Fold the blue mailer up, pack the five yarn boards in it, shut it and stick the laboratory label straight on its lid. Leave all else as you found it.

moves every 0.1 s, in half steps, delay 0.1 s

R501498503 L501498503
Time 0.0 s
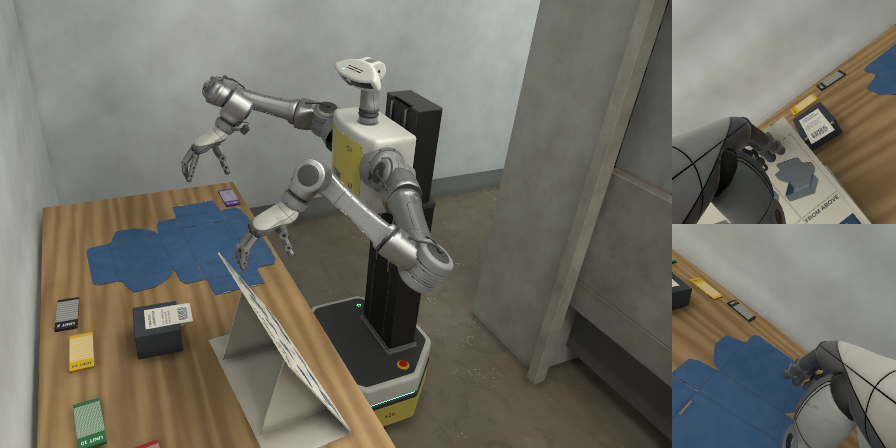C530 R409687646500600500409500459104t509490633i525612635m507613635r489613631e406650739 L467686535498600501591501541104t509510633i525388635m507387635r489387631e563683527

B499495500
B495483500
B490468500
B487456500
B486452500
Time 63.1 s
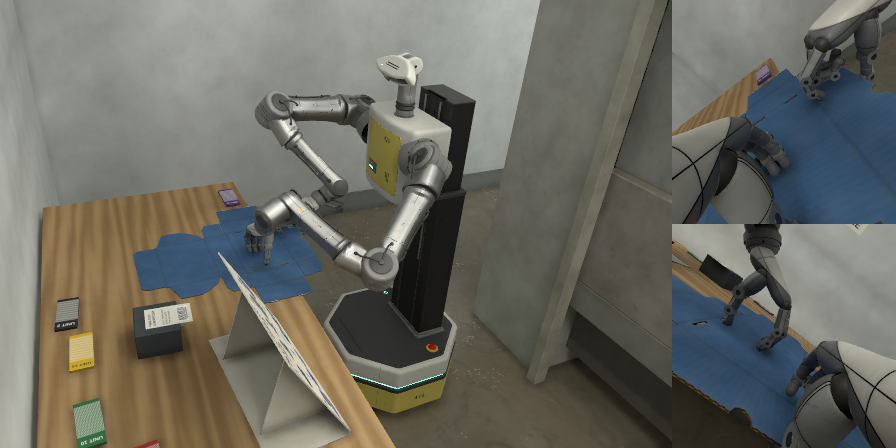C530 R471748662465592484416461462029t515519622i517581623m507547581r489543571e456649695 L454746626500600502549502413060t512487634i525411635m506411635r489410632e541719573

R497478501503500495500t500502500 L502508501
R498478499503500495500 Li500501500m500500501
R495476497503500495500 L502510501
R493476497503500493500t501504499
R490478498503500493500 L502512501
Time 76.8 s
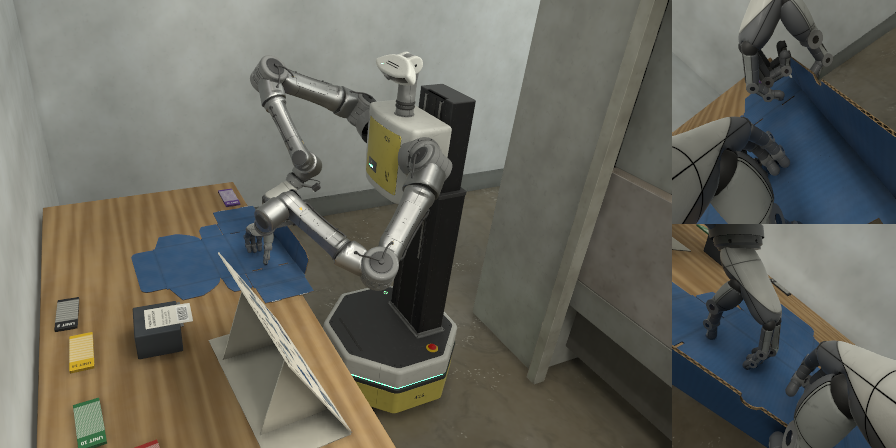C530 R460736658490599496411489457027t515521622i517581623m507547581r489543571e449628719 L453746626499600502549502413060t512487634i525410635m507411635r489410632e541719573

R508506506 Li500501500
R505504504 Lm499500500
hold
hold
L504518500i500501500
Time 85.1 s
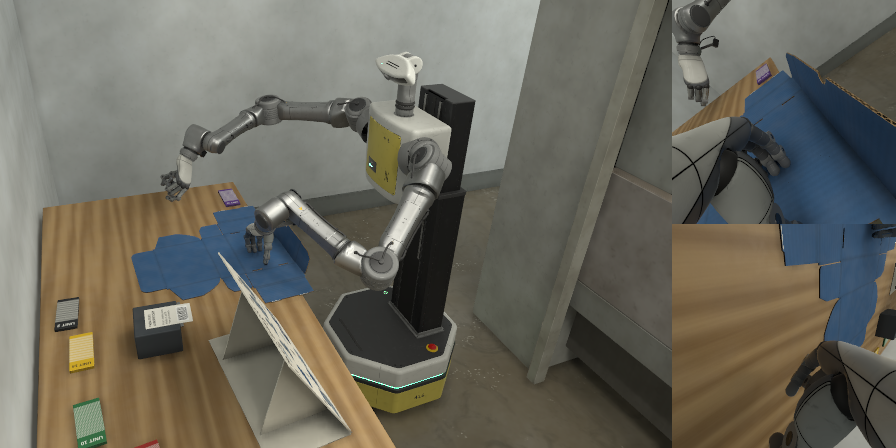C530 R357733702424565497539542418028t515520622i517581623m507547581r489543571e441680786 L453746626500600502549502413060t512487634i525411635m506411635r489410632e541719573

R545484484476554425500 Lm500496501
R547480480479544433500
R543476478483536441500
R536478484489530453500
R526480488493522464500
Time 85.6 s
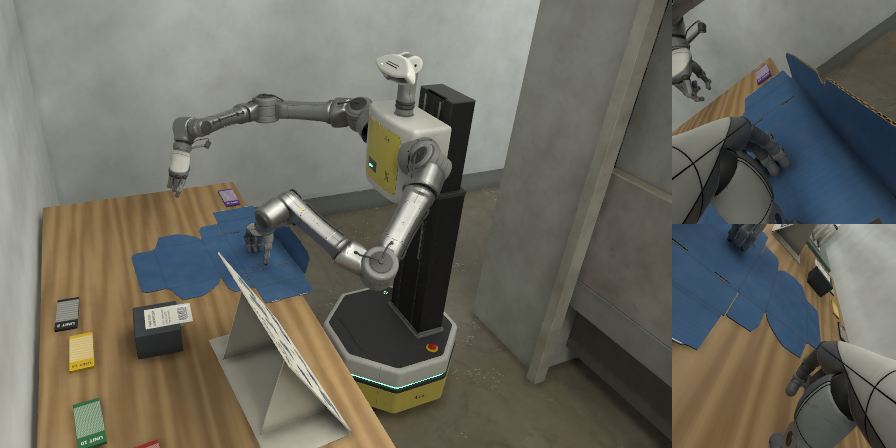C530 R370730698479598503509505401028t515520622i517581623m507547581r489543571e439677780 L453746626500600502549502413060t512487634i525411635m506411635r489410632e541719573

R517486492496516476500
R508492497498510486500 Li500504500
R504496500
Lt501495501
Li500503501
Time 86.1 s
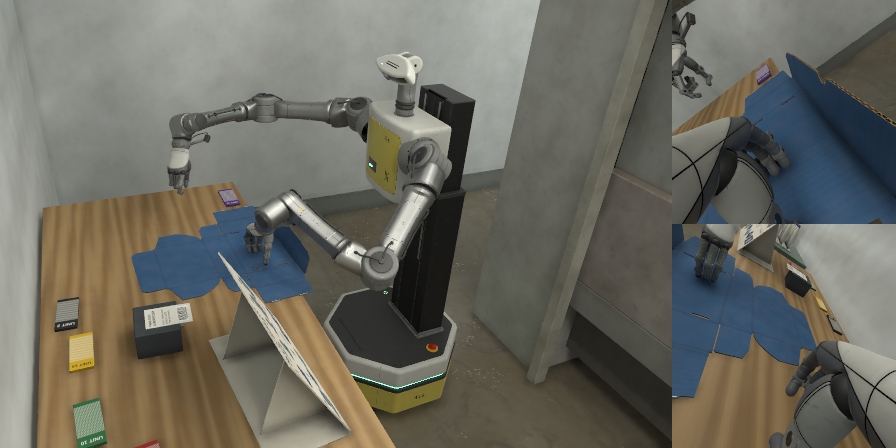C530 R375727697500600500496500400028t515520622i517581623m507547581r489543571e439676778 L453746626500600502549502413059t512487634i525411635m506411635r489410632e541719573

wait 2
Lt501495500i499501500m501498501
hold
Lt501496499
Li500500499m500499500
hold
Li500499500m500500501
hold
Rt500501501i500502501
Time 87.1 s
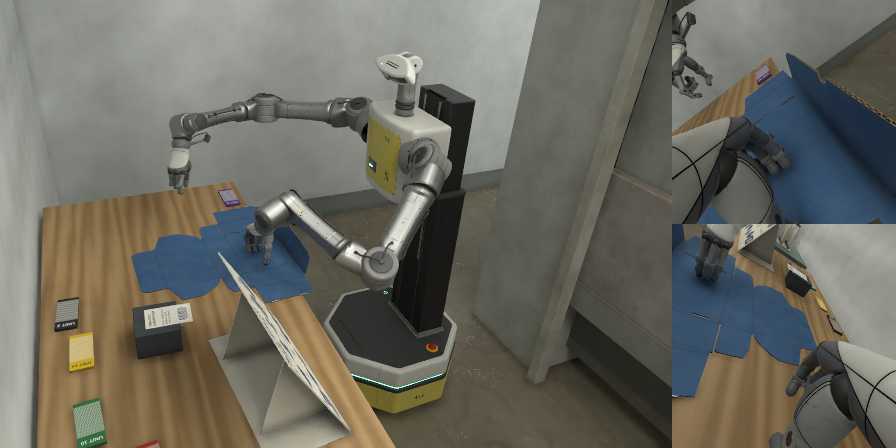C530 R375727697500600500496500400028t515520622i517581623m507547581r489543571e439676778 L453746626499600502549502413060t512487634i525413635m506410635r489410632e541719573

Rt501511504i500513503m499500512r500499504 Li500499500m500501501
Rt506541503i502540502m498522544r499504528 Lt501495500i500498500
Rt512566491i505557491m497576551r495542556
Rt513568477i510550483m499610517r492599538 Lm500502501
Rt509543477i509527484m500587487r493602504 Li500498500
Ri507510492r497563480
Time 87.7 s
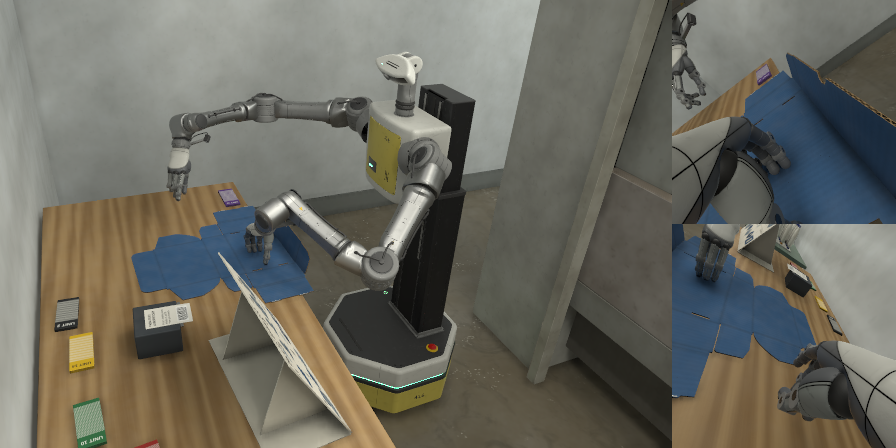C530 R375727697500600500496500400032t525583619i522640618m504621636r484589630e439676778 L453746626499600502549502413060t512487634i525412635m506410635r489410632e541719573

Rt502508491i504508493m500511490 Li500498500
Rt501504496m500507493r500508492 Lm500503500
Re499512493
Ri500500499e500540487
Re504564482 Lt501494501
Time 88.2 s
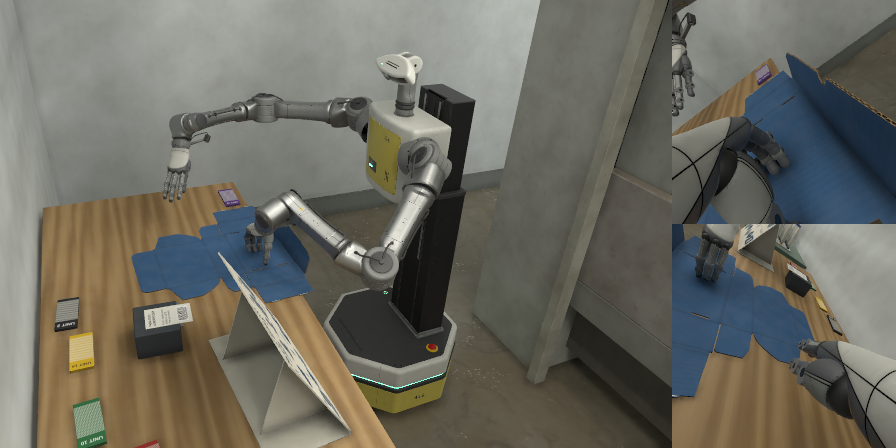C530 R375727697499600500496500400039t530604602i529655605m504665611r481655607e439677778 L453746626499600502549502413061t512487634i525411635m506410635r489410632e541719573

Ri500500499e506572474 Lm501504501
Ri500499500e506574468
Ri500503496e508570460 Li500501500
Re509568451
Re509562442 Lm500504500
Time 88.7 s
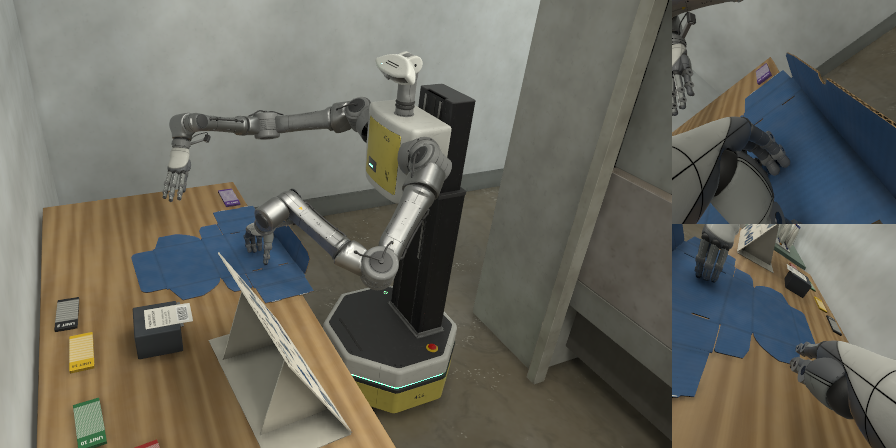C530 R375727697500600499496499400037t530605601i529650610m504665610r481656605e441694773 L453745626499600502549502413061t512487635i525410635m507411636r489410632e541719573

Re510558436
Re511550430 Lt501494499
Ri500499500e511542424
R502498496i500503496e513534420
Re512524417
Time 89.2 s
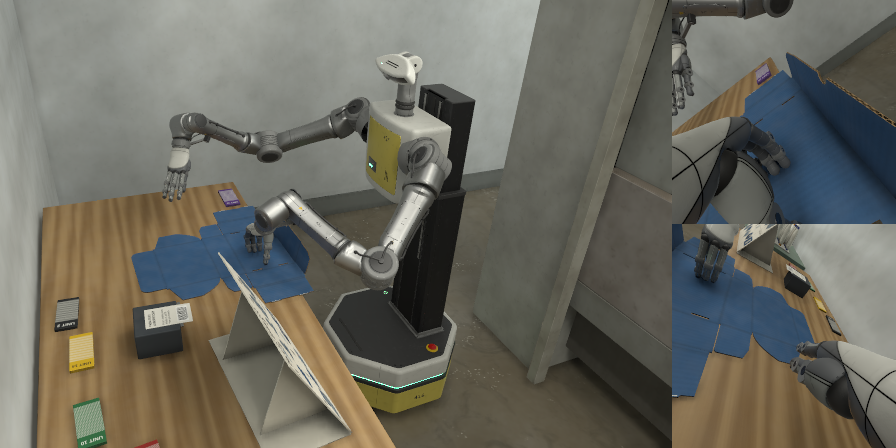C530 R375727697500600499496499400037t530605601i528651610m504665610r481656605e444709758 L453746626499600502549502413060t512488634i525411635m507411635r489410632e541719573

Re513516416
R502498496e513506416
Re512496417 Lt501493500
R500500496502498501500e510490427 L504516500
R498508490498498499500 L506508501500498500500m500504500
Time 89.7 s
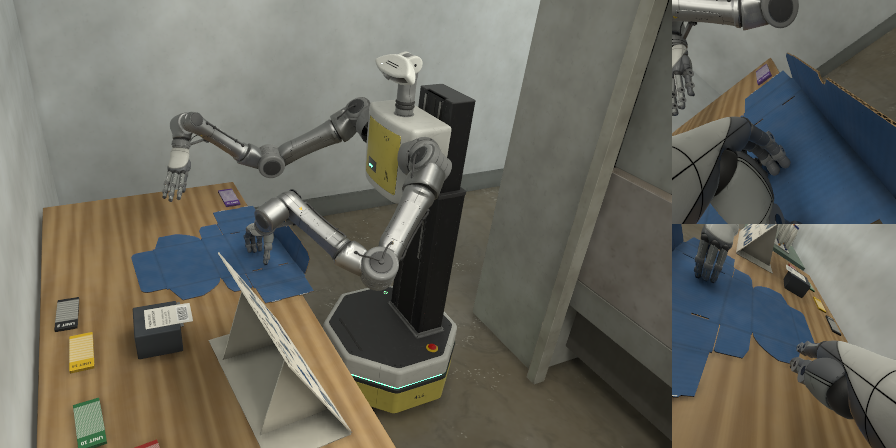C530 R375727697500600499496499400038t530605601i528652609m504665610r481656605e448714738 L453746626499600502549502413060t512488634i525411635m507411635r489410632e541719573

R492518485493498501500 L510500502497496501500
R486528482488498501500 L515494505496492505500
R485534480484498501500 L522488510495492506500t500498500
R484536477479498501500 L528488515493494510500t499504500m500498500
R483538474479498501500 L533492520493496510500t499505500m500497500
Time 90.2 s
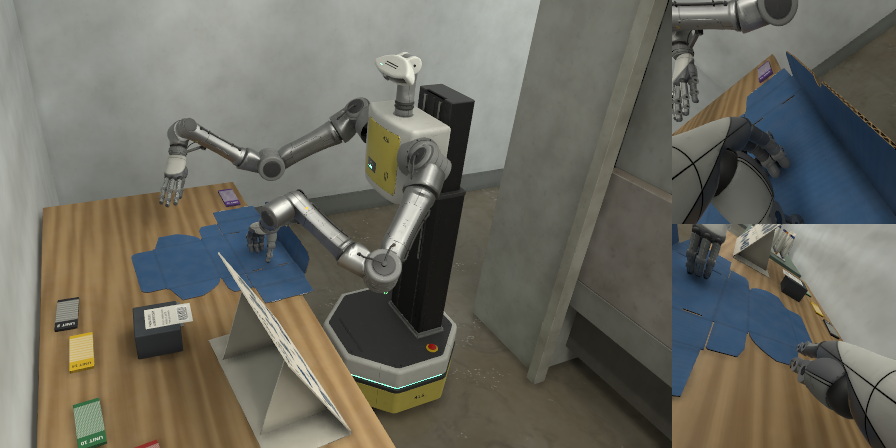C530 R372734693501600490498490400038t530605601i528652609m504665610r481656605e449714733 L456745627497600499553501415052t513481634i525411635m507415635r489410632e544720572

R481538475479498501500 L536498521493496510500t499505500
R481538475479498501500 L538498522494496508500
R480538477479498503500 L538498522494496508500
R480538477479498503500 L534500522494496508500
R482536481481498502500 L531504519497498507500
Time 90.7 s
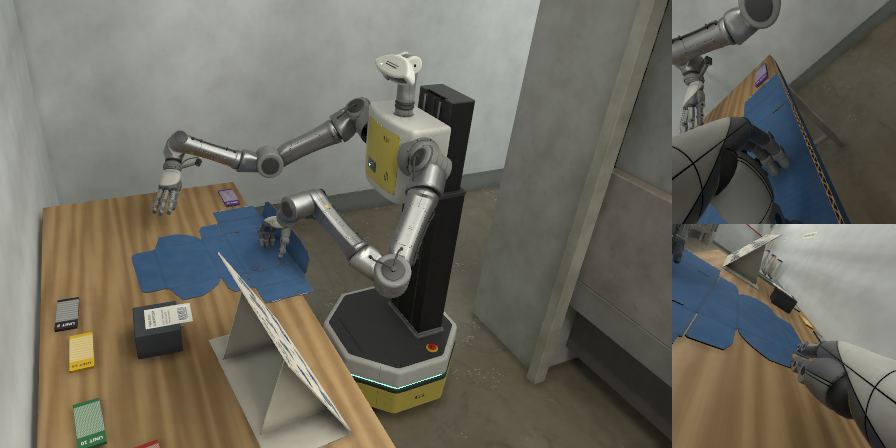C530 R366745686501596472500472404038t530605601i528652609m504665610r481656605e447711733 L464744632488599493556501417059t512487634i525411635m507412635r489410632e552723571

R486526478483496503500 L525506514497500505500
R494510475487496505500e471432520 L516506508
R500506485492498503500e478454534 L510508507
R503514508496504500500i500499500e485474533 L506508505
R501510516i501503496e492484516
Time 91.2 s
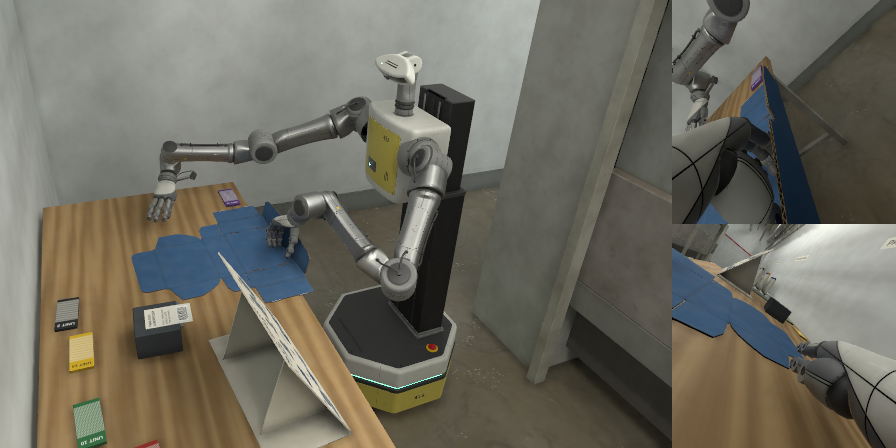C530 R363751679501592461504461408038t530605601i528652609m504665610r481656605e441697737 L469745635484598491557501418059t512487634i525411635m507412635r489410632e556726572

Re498494504
hold
hold
L502504501498500499500i502499500
hold
R507496503 Li502499501
